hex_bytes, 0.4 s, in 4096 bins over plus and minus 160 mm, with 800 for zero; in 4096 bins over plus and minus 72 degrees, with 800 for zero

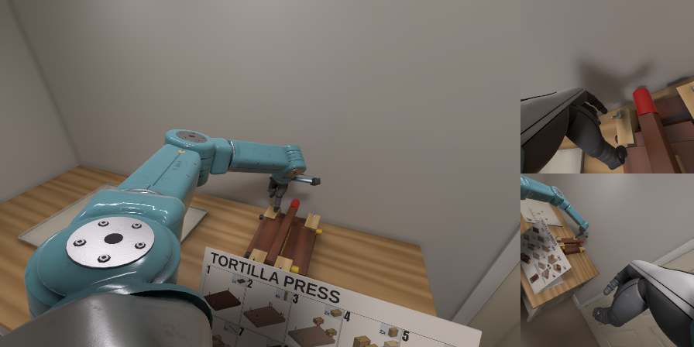R 427 30 -75, 0 100 0, 0 0 100, 17, tips 15 24 124, 15 69 125, 7 44 74. L 46 507 655, -19 98 -9, 12 -7 -99, 47, tips 15 -5 122, 15 -90 124, 7 -44 74. Base. Head 60 31. Camera 613, 0 52 86, 100 0 0

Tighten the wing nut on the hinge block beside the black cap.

800800800800800800D198008008008008008008008008007DE89D7D27B67739A072A80680C8028017CA800800800800800800800800800
